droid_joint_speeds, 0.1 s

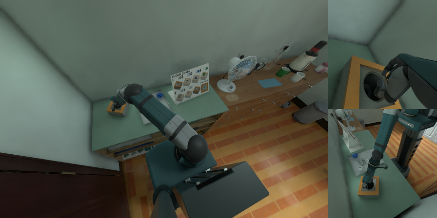R joints -27 73 71 -12 0, 703 350 898, 19 10 -98, 87 45 21, 7, tips 17 31 106, 18 63 108, 6 44 74. Torso joints 790. Base. Camera 5 148 1728, 50 -19 -85, -36 -93 0

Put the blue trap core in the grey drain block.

[-0.01, -0.22, -0.01, 0.69, -0.01, 0.92, 0.000, 0.000, 0.000, 0.000, 0.000, 0.000, 0.000, 0.000, 0.000, 0.000, 0.000, 0.000, 0.00]
